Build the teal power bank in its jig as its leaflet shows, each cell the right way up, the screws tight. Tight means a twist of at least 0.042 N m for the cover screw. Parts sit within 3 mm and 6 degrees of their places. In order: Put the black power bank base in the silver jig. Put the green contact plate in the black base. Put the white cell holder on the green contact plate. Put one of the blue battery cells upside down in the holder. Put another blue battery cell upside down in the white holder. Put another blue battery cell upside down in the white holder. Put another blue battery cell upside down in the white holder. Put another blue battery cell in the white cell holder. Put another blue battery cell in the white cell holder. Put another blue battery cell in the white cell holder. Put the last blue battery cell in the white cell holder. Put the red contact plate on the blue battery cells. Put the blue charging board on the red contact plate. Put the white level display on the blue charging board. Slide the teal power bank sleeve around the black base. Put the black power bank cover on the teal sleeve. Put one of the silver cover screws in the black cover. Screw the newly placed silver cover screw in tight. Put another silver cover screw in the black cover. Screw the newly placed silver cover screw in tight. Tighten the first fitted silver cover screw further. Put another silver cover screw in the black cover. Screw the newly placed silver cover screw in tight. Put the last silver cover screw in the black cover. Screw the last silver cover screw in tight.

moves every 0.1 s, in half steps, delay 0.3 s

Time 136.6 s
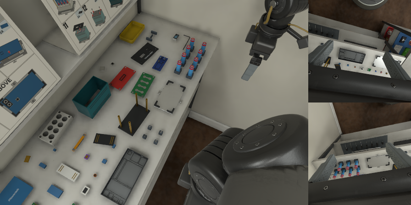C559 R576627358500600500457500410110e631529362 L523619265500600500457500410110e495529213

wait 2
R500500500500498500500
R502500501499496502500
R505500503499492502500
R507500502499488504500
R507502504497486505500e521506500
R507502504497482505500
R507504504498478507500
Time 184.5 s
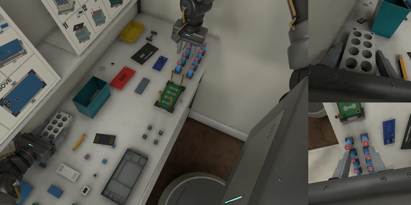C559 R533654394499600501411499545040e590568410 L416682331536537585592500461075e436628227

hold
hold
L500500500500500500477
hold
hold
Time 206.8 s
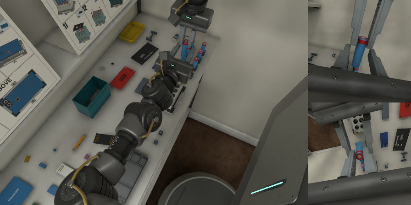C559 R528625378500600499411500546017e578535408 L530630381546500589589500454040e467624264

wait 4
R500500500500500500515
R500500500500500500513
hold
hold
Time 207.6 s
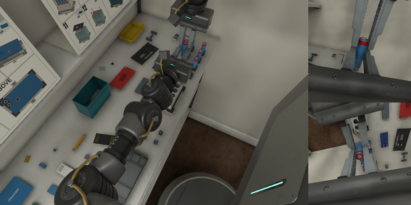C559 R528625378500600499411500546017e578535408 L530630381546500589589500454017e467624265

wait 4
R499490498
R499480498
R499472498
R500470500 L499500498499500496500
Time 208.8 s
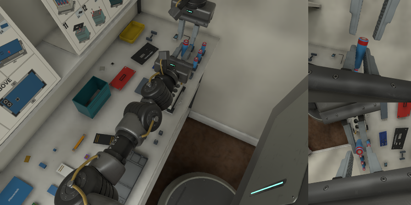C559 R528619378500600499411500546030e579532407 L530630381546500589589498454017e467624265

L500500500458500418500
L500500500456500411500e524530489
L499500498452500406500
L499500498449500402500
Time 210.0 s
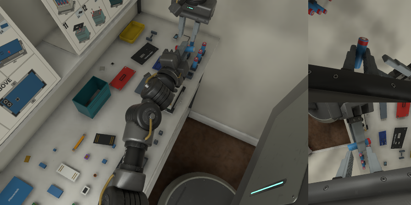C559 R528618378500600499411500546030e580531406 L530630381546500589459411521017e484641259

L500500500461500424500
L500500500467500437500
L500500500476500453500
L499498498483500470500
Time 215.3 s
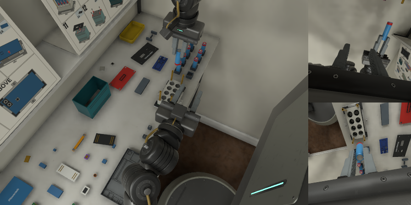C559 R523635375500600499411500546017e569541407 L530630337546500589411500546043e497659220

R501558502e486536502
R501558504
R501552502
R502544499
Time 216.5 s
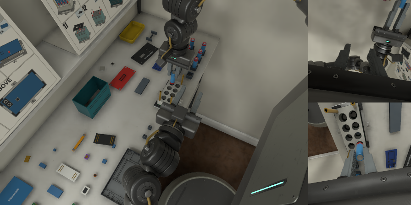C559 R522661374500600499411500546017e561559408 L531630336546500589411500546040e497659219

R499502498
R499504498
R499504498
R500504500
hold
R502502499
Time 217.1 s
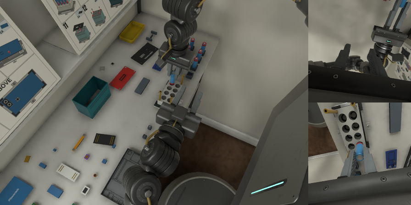C559 R521661374500600499411500546017e561559408 L531630336546500589411500546040e497659219

R501504498
R499508498
R500510500
R500510500
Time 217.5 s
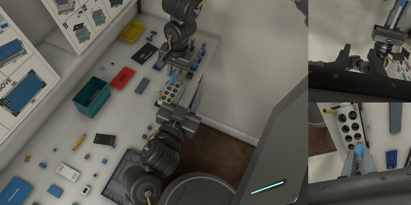C559 R521662374500600499411500546017e561560408 L531630336546500589411500546040e497659219

R500510500
R499512498
R499512498
R500512500
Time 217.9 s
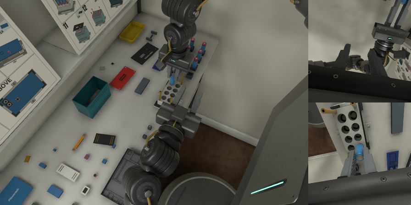C559 R521664374500600499411500546017e560561408 L531630336546500589411500546040e497659219

R500510500
R502510499
R502510499
R500510500
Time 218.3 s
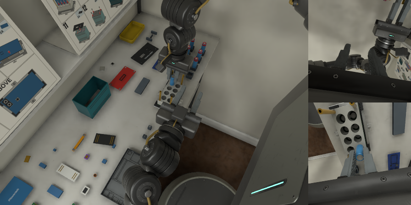C559 R521667374500600499411500546017e560563408 L531630336546500589411500546040e497659219

R500508500
hold
R500500500
hold
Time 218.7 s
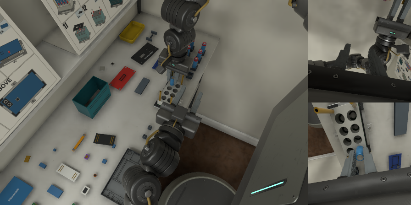C559 R522669374500600499411500546017e560565408 L531630336546500589411500546040e497659219

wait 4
R500500500500500500514
R500500500500500500510
hold
hold
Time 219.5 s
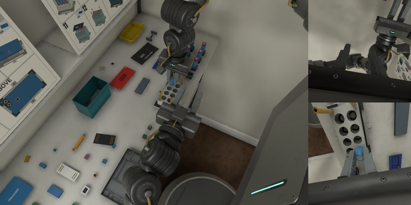C559 R522669374500600499411500546017e560565408 L531630336546500589411500546040e497659219

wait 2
R499492498
R498484499
R498470501
R500460500
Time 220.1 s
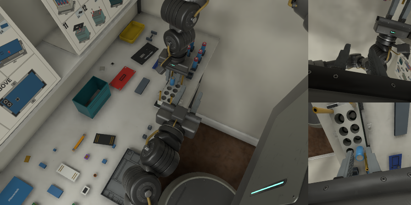C559 R522669374500600499411500546027e560565408 L531630336546500589411500546040e497659219

R501452504
R505452509500500500504
R508464521
R514478533
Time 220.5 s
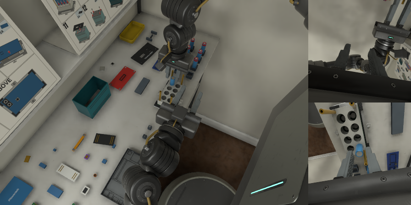C559 R521663374500600499411500546027e560561408 L531630336546500589411500546040e497659219

R520494548
R522500556
R523504560
R523506558e541498511
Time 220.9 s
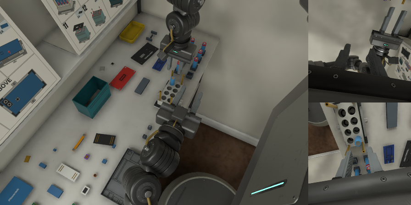C559 R523656378499600499411500546031e566556410 L531630336546500589411500546040e497659219

R519516553
R515526544e526524509
R513540532e519544509
R510550520 Le500502500
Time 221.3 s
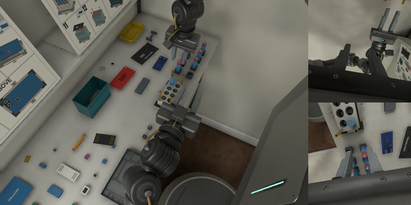C559 R528656390500600499411500546031e576556413 L531630337546500589411500546040e497659219

R507552510
R503546503
R498530501
R499520498
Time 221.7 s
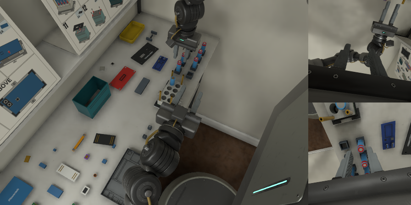C559 R530664397500600499411500546031e580563414 L531630336546500589411500546040e498658219

R498508501
hold
R500500500
hold
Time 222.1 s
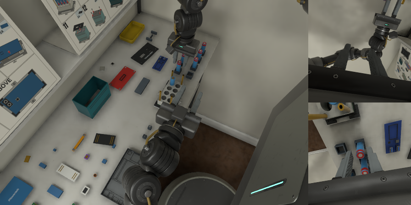C559 R531672398500600499411500546031e579568414 L531630336546500589411500546040e497659219

hold
hold
R500500500500500500478
hold
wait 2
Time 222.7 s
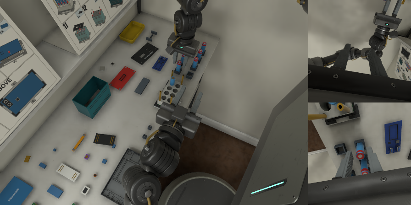C559 R531672398500600499411500546031e579569414 L531630336546500589411500546040e497659219

hold
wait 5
R499492498 L497500505
R501484498 L495500512
R501470498 L490498524
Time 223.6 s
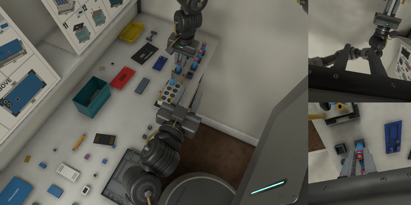C559 R531672398500600499411500546017e579569414 L531630336546500589411500546040e497659219

R499458498 L487496535
R500446494 L484498546
R501438489e504456499 L483500551
R501434487 L480500554e489488549
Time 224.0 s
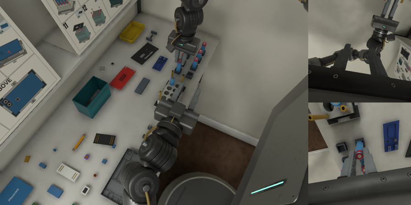C559 R531668397499600499411500546017e580567414 L529630340546500589411500546040e497658222

R500434485 L480500552
R504438484e509462495 L478502554
R504434484 L481496556
R506436484 L488502553
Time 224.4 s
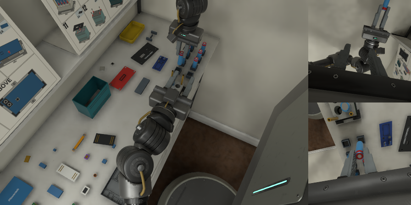C559 R531655395499600499411500546017e581559415 L525630351546500589411500546040e495655231

R503436480 L498502551
R501440475e497454490 L509500552
R499444469e491444484 L515500552
R496446464 L521500552
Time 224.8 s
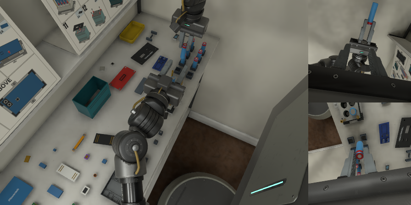C559 R531641392499600499411500546017e584551414 L522630362546500589411500546040e492653241

R493452460 L525500549
R490460459 L523498545
R489474462 L519502538
R488486472 L516502527
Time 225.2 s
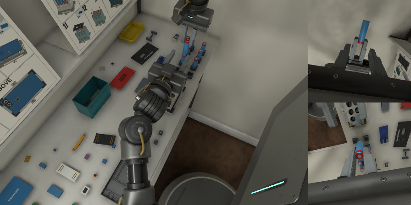C559 R531630385499600500411500546017e583541411 L526630373546500589411500546040e495650251

R492496479 L509498516
R495500489 L504498507
hold
R500500500
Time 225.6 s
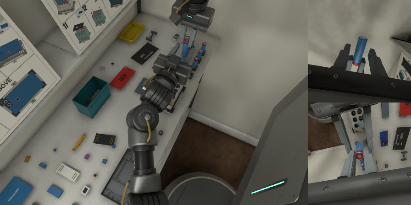C559 R529625379500600499411500546017e579536409 L530630381546500589411500546040e498648258

hold
L500498500500500500488
hold
L499498498500500500469
L499498498
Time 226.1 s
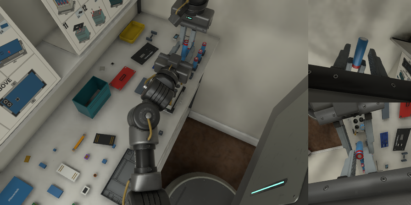C559 R529625378500600499411500546017e578536408 L530630381546500589411500546040e498647259

hold
hold
hold
hold
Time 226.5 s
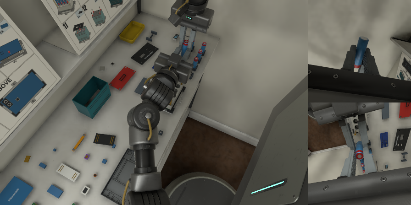C559 R528625378500600499411500546017e578536408 L530630381546500589411500546017e498647259

hold
hold
R500500500500500500514
R500500500500500500513
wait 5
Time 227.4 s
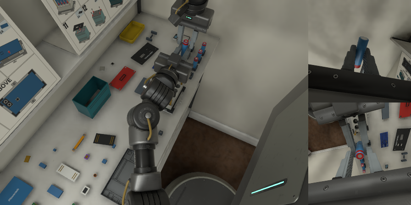C559 R528625378500600499411500546030e578536408 L530630381546500589411500546017e498647259

hold
R499490498
R499480498e502480491
R499472498
R499472498 L499498498501500502500
R500476500 L500498500508500514500
R501482502e504480491 L500500500515500529500
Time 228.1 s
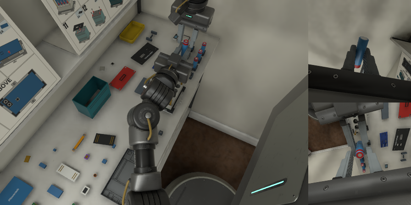C559 R528623378499600499411500546030e578535408 L530630381546500589411500546017e498647259

L500500500527500550500
L502498499536500567500
R499498498 L500498500543500583500
L500500500546500589500
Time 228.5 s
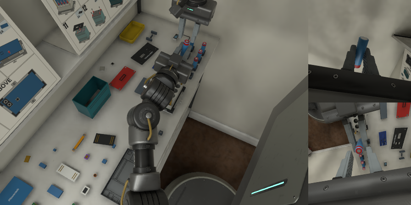C559 R528618378499600499411500546030e580531406 L530630381546500589412489545017e497647259

L500500500550500594500
L499500498551500598500
L499500498551500598500
L500500500551500598500
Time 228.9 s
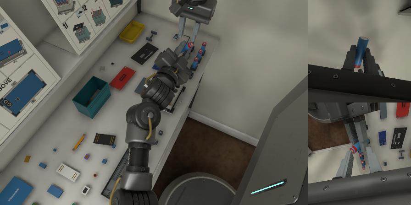C559 R528618378499600499411500546030e580530406 L530629381546500589435432534017e489644259

L502500499551500598500
L500500500551498598500
L500500500552498600500
L502500499551500598500
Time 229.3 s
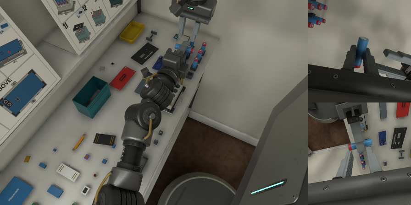C559 R528618378499600499411500546030e580530406 L530629381546499589497400501017e480638260

L501500498548500594500
L499500498543500585500
L499498498539500576500
L500498500533500563500
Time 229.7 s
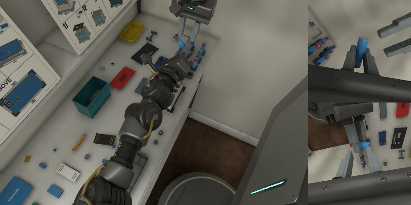C559 R528618378499600499411500546030e580530406 L530629381546500589562429467017e473631262

L500498500526500547500
L502500499517500530500
L502500499509500516500
hold
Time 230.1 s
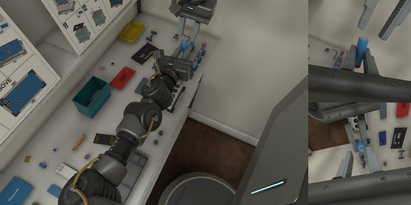C559 R528618378500600499411500546030e580530406 L530629381546500589588484455017e468625264

hold
R500506500
R500514500500500500503
R500526500
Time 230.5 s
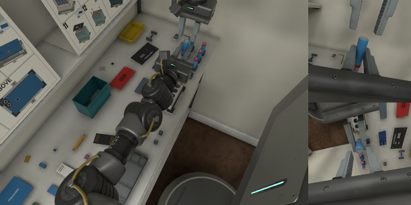C559 R528618378500600499411500546030e580530406 L530629381546500589589500454017e468624265

R500532500
R502528499500500500495
R502518499
R502508499
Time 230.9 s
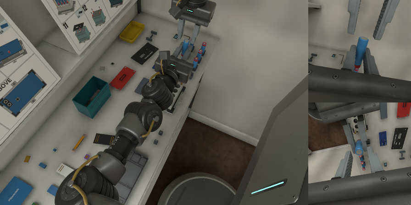C559 R528621378499600499411500546033e579532407 L530629381546500589589500454017e468624265

R500502500
hold
hold
hold
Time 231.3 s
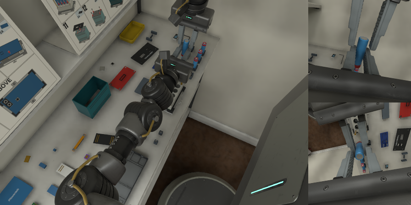C559 R529625378500600499411500546028e578534408 L530629381546500589589500454017e468624265

hold
R500500500502500499481
hold
hold
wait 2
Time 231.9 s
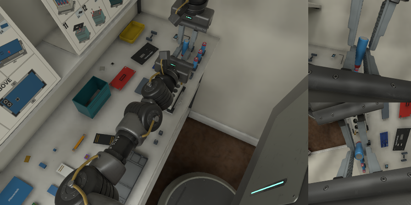C559 R528625378500600500411500546028e578534408 L530629381546500589589500454017e468624265

hold
hold
hold
L499500498500500500517
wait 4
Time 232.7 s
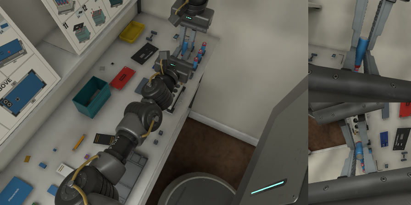C559 R529625378500600500411500546017e578534407 L530629381546500589589500454017e468624265

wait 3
L495500491
L490500480
L479500464
L473500450
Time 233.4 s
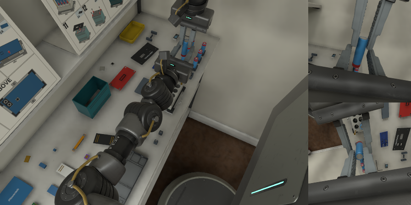C559 R528625378500600500411500546017e578534407 L530629381546500589589500454034e467624264

L472500433
L480500423500502500505e461498436
L495500416
R501500498 L511500414500500500504
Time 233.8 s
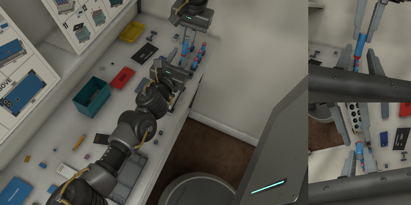C559 R528625378500600500411500546017e578534407 L526630373546500589589500454034e463624258

R498504494 L521502415
R493508491 L521498415
R483520484 L519496422
R474528476 L516498433
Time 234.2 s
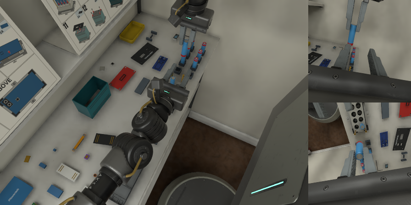C559 R528625378500600500411500546017e577534407 L526630355546500589589500454039e456625244

R466536470 L513500452
R466540468 L509500473
R471546473e451524489 L505498488502502499505
R480550481
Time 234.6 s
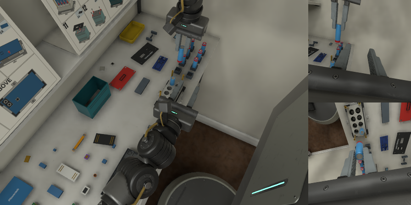C559 R525630374500600500411500546017e572536407 L529630339546500589589500454038e455629232

R491558490 L502500499500500500500
R497564497
R500568500 L500500500500500500497
R500564500
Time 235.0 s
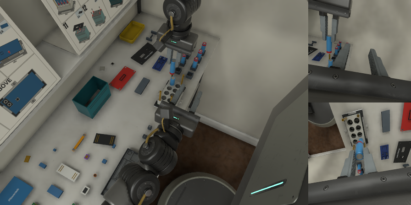C559 R519640369500600500411500546017e561542404 L530629337546500589589500454043e455630229

R500560500 L500500500
R500552500e490534501
R500536500
R500520500
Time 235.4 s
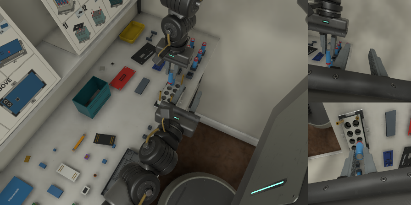C559 R519654369500600500411500546017e557552405 L530629337546500589589500454040e455630229

hold
R500502500
hold
hold
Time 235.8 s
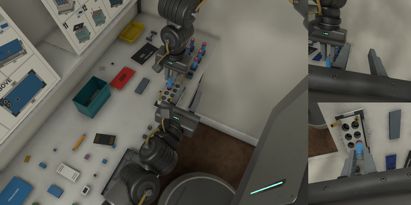C559 R519661369500600500411500546017e555558405 L530629337546500589589500454040e455630229

R500500500
hold
R502502499
R502504499
R502504499
R502504499
hold
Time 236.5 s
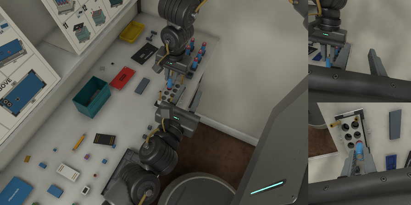C559 R519661369500600500411500546017e555558405 L530629337546500589589500454040e455630229

R499502498
R499504498
R499508498
R500512500
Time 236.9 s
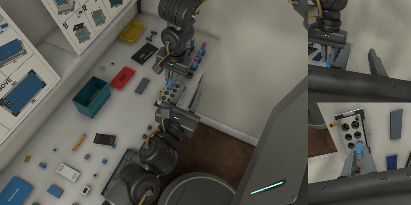C559 R519662369500600500411500546017e555559405 L530629337546500589589500454040e455630229

R500512500
R500512500
R500512500
R500512500
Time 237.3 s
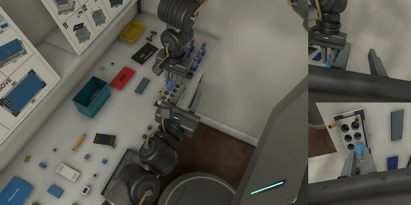C559 R519664369500600500411500546017e555561405 L530629337546500589589500454040e455630229

R500510500
R500510500
R500510500
R502510499
